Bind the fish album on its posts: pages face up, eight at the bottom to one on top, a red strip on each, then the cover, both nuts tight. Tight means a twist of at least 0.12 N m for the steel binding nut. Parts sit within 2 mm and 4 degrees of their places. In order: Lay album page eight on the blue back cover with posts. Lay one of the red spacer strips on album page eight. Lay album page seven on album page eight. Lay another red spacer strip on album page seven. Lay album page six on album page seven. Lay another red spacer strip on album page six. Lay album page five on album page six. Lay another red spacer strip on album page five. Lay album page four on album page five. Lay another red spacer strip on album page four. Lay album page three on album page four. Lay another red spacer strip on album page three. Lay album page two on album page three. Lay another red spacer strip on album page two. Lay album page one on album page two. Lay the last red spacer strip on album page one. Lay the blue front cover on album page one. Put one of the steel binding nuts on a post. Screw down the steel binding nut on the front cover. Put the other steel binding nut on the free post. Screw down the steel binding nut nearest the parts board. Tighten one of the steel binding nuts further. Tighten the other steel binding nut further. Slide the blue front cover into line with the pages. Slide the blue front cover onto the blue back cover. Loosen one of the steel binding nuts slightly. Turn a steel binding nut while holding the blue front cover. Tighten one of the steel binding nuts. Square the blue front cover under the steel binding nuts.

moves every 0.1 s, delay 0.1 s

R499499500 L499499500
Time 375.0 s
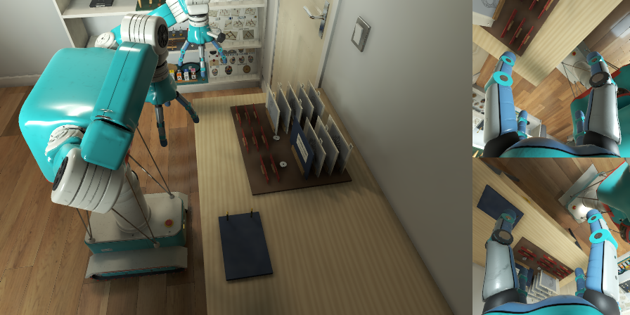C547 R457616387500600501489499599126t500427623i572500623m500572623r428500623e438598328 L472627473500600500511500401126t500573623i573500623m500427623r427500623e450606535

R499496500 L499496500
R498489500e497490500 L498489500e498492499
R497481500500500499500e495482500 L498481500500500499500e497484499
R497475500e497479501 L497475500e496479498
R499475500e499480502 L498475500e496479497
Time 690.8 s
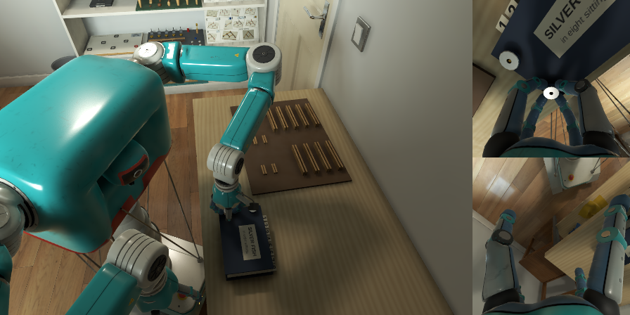C547 R464661297499600499599501517126t500428623i595500610m500572623r405500610e425615238 L494682365500600500519500402022t500518622i518500623m500482623r482500623e519604430

L499499500500441500500t500504500i504500500m500496500r497500500
L499498500500441500500t500504500i506500500m500495500r495500499
L499498500500442500500t500503501r496500500e500500500
L499498500500441499500t500502501
L499498500500441499500
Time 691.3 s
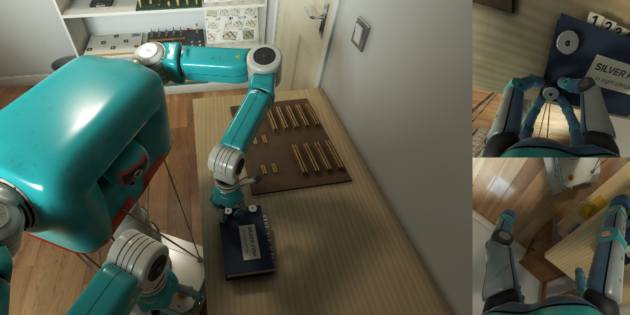C547 R464661297499600499599501517126t500428623i595500610m500572623r405500610e425615238 L494682365500600500597500474033t500523623i523500623m500477623r477500623e519606430

L499498500500442500500t500501500
L500499501500442500500
L500499501500441500500e500500500
L499498500500441500500
L499498500500442500500
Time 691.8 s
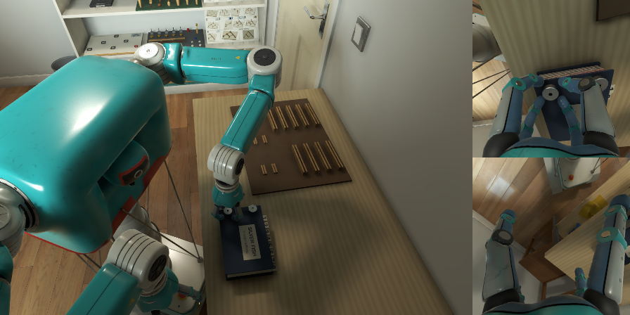C547 R464661297499600499599501517126t500428623i595500610m500572623r405500610e425615238 L494682365500600500565500576035t500524623i524500623m500476623r476500623e519607431

L499498500500442500500
L499498500500441500500
L499498500500441500500e500501500
L499499501500441500500
L500498501500441500500
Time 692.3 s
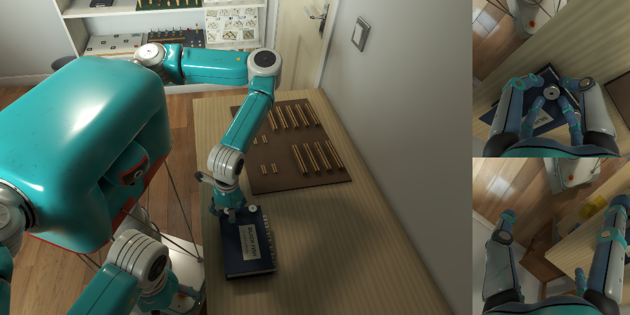C547 R464661297499600499599501517126t500428623i595500610m500572623r405500610e425615238 L494682365500600500461500592035t500524623i524500623m500476623r476500623e519609431

L500498501500441500500
L499498500500442500500e500502500
L499499500500442500500
L499498500500441500500t500496500i496500500m500503500r504500500
L499498500500441500500t500495500i495500500m500504500r505500500
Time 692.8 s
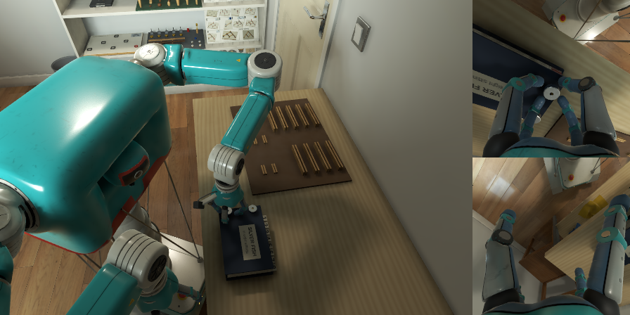C547 R464661297499600499599501517126t500428623i595500610m500572623r405500610e425615238 L494682365500600500400500505035t500524623i524500623m500476623r476500623e519610432

L499498500500446499500t500495500i495500500m500504500r505500500
L499498500500466499500t500495500i495500500m500504500r505500500e500499499
L499499500500488500500t500495500i495500500m500504500r505500500
Lt500495500i495500500m500504500r506500500
L500498501500504500500t500501500m500505501r500500499
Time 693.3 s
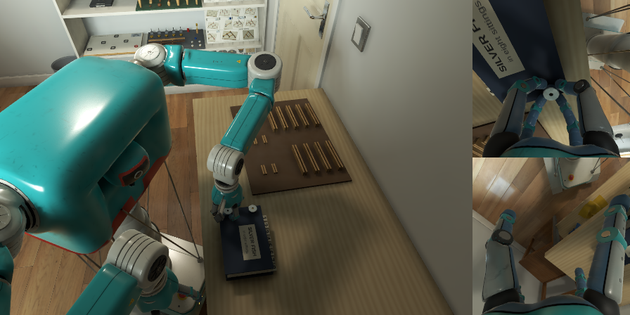C547 R464661297499600499599501517126t500428623i595500610m500572623r405500610e425615238 L494682365500600500417500444022t500517624i518500624m500481623r482500624e519611432

L500498501500525500500t500496498i494500497m500505498r507500497
L500499500500547500500t500489494i486500492m500513493r515500492
L499499500500557500500t500487494i484500492m500514492r517500492e500496499
L500498500500559500500i485500492m500513493
L500498500500559500500
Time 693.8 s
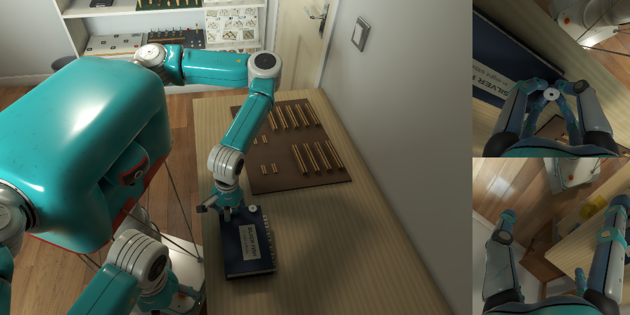C547 R464661297499600499599501517126t500428623i595500610m500572623r405500610e425615238 L494682365500600500401500512020t500516623i516500623m500483623r483500623e519611431

L500498500499559500500t500487494i483500491m500514492r518500491e500496501
L500498500499559500500t500486493i481500490m500516491r520500490
L500498500500559500500t500484491i479501488m500518489r521501488
L500498500500559500500i479501488r521501488e500495499
L500498500500559500500i479501488m500518490r521501488
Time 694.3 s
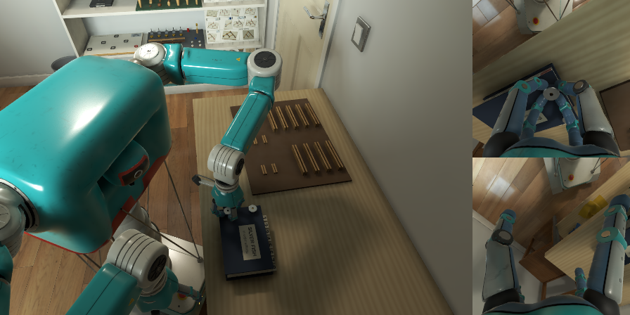C547 R464661298499600499599501517126t500428623i595500610m500572623r405500610e425615238 L494682365500600500467500594019t500516623i516500623m500484622r484500623e519609431

L500498500500559499500t500485492i479501488r521501488
L500498500500559500500
L500498500500559500500e500495500
L500498500499559500500
L500498500499559500500
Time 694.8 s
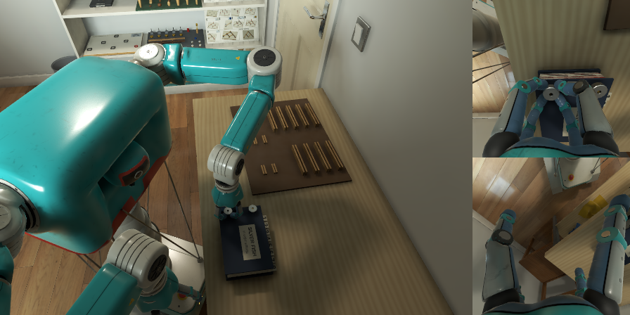C547 R464661297499600499599501517126t500428623i595500610m500572623r405500610e425615238 L494683365500600500571500571019t500516623i516500623m500484622r484500623e519607431

L500498500500559500500e500496500
L500498500500559500500i479501488r521501489
L499498500500559500500i479501488r521501489
L499498500500559500500i479501488r521501489e500497500
L499498500500559500500t500487493i482501490m500516491r518501490
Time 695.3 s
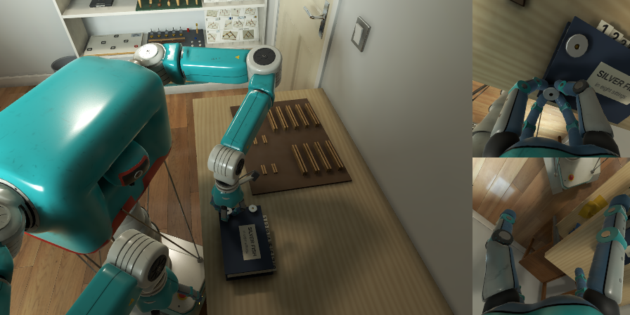C547 R464661298499600499599501517126t500428623i595500610m500572623r405500610e425615238 L494683365500600500594500467019t500516623i516500623m500484622r484500623e519606430

L499498500499559500500t500489494i484501492m500514493r516501492
L500498500499559500500i484502492r516502492e500496500
L500498500500559500500i484502492r516502492
L499498500500555499500i484502492r516502492
L500498500500534500500t500489495i485502493m500513494r515502493
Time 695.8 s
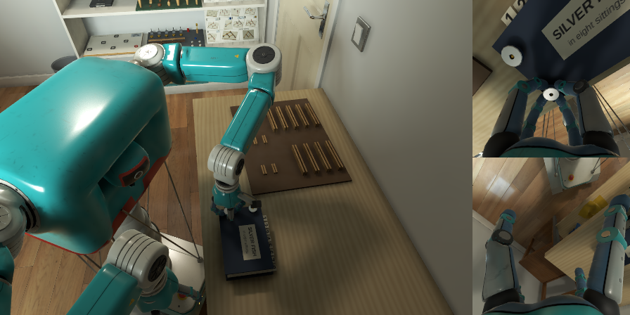C547 R464661297499600499599501517126t500428623i595500610m500572623r405500610e425615238 L494683365500600500511500401019t500516623i516500623m500483623r484500623e519605430

L500498500500512500500t500488494i483502491m500515492r517502491
Lt500489494i485502492m500513493r515502492
Lt500488494i483502491m500515492r518502491
Lt500490495i486501493m500512494r514501493
Lt500497498i495501498m500504498r505501498
Lt500501500i501500500m500499500r499500500
Lt500502500i502500500m500498500r498500500
L499498500t500503500i503500500m500497500r497500500
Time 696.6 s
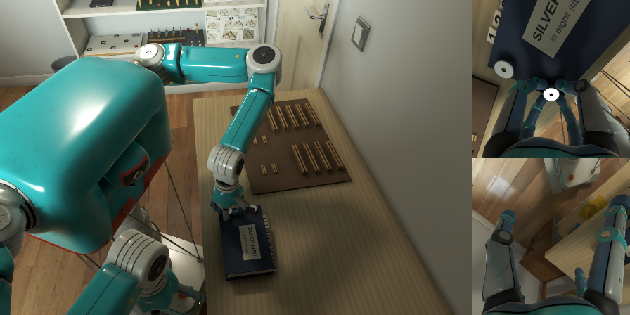C547 R464661298499600499599501517126t500428623i595500610m500572623r405500610e425615238 L494683365500600500491500400023t500517623i517500623m500482623r482500624e519605430

Lt500504500i504500500m500496500r496500500
Lt500505500i506500500m500494500r494500500
Lt500504500m500496500r496500500
hold
hold
